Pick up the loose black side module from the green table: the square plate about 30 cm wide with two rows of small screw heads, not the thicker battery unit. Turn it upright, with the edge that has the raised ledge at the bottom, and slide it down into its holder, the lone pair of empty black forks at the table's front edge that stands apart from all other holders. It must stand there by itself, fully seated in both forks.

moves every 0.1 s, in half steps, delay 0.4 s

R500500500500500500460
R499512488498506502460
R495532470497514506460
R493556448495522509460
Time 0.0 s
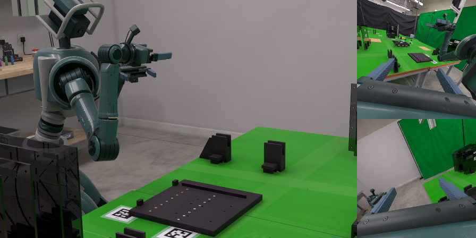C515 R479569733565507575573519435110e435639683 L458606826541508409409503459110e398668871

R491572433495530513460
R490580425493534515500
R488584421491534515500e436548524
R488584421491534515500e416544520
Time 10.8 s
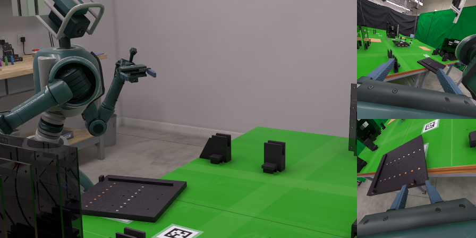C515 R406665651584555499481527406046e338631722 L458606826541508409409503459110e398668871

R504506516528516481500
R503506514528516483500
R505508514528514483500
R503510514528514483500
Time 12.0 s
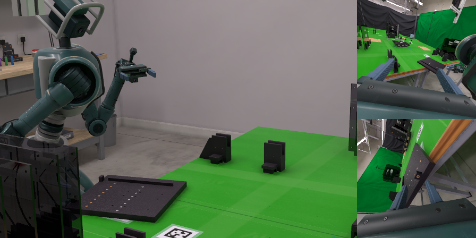C515 R408669660597521490477583449046e342641737 L458606826541508409409503459110e398668871

R503510512528516483500e495492515
R503512512526516483500e495492515
R505512512526516483500e495494515
R505510510523514486500e499498514
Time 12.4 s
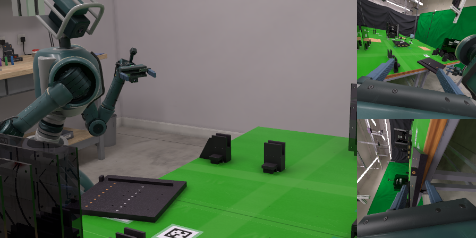C515 R409671663598511483484594470046e341639740 L458606826541508409409503459110e398668871

R503508506517510488500e499498508
R502504504509504493500
hold
hold
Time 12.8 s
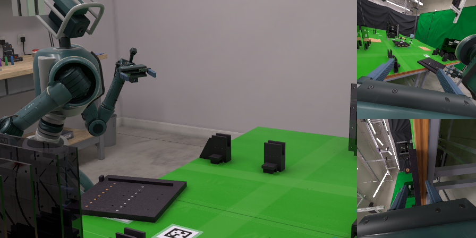C515 R410673665596503472495599491046e340638744 L458606826541508409409503459110e398668871

hold
hold
R498498500
hold
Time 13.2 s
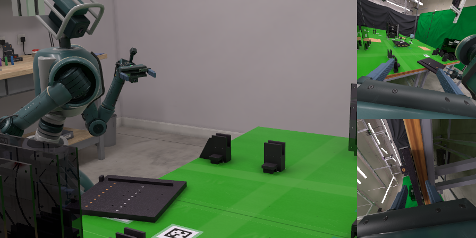C515 R411675666595500468500600500046e340637745 L458606826541508409409503459110e398668871

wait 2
R530500501500500500494
R560500502e505506487
R575502503e504506480
R571502503500502502504e504506476
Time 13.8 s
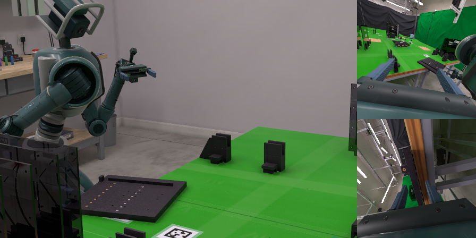C515 R410674666595500468500600499046e339637745 L458606826541508409409503459110e398668871

R571502503e506510475
R569500503e508514475
R552500501e510514481
R534500499e509512487
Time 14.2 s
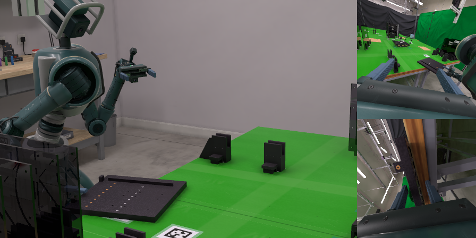C515 R422675666595500468500600500046e340638742 L458606826541508409409503459110e398668871

R524500496e507508489
R518500494e507508489
R510500497e503504494
Re502502498
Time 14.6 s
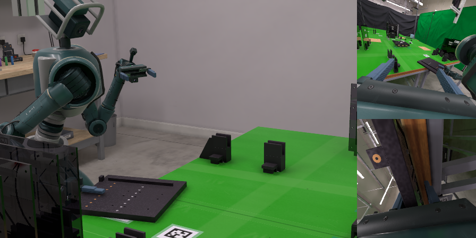C515 R435674667595500467500600500040e342641737 L458606826541508409409503459110e398668871

hold
R500500500502500500460
hold
hold
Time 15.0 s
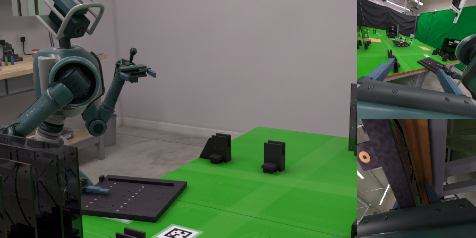C515 R438675666595500468500600500040e343643735 L458606826541508409409503459110e398668871

hold
hold
hold
R502508498
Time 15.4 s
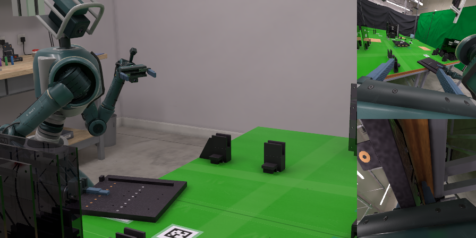C515 R438674666595499468501600500024e343643735 L458606826541507409409503459110e398668871

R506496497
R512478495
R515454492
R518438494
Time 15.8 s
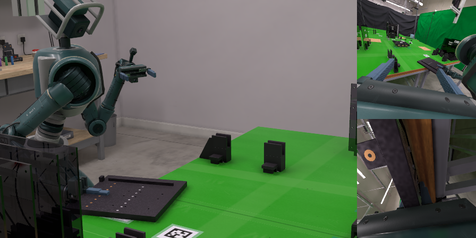C515 R438673666595498468501600500018e343643736 L458606826541507409409503459110e398668871

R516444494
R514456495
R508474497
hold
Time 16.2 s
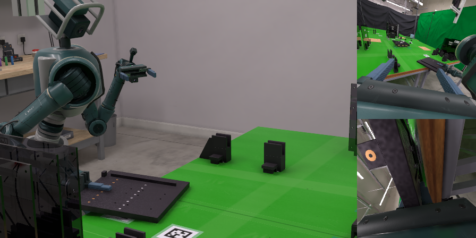C515 R441667665595501468499600501022e342640734 L458606826541508409409503459110e398668871

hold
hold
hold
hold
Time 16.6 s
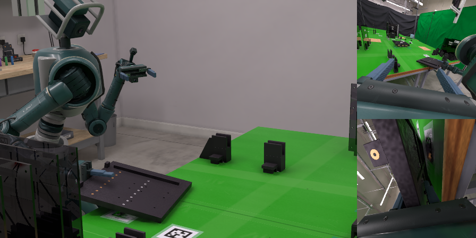C515 R443660664595501468499600501042e339637731 L458606826541508409409503459110e398668871

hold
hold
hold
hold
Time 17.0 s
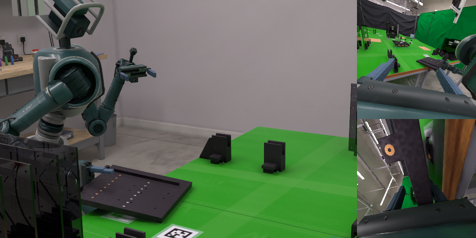C515 R443660664595501468499600501057e339637731 L458606825541508409409503459110e398668871

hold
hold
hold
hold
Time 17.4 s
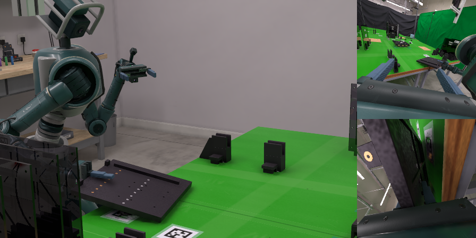C515 R443660664595501468499600501023e340637731 L458606825541508409409503459110e398668871

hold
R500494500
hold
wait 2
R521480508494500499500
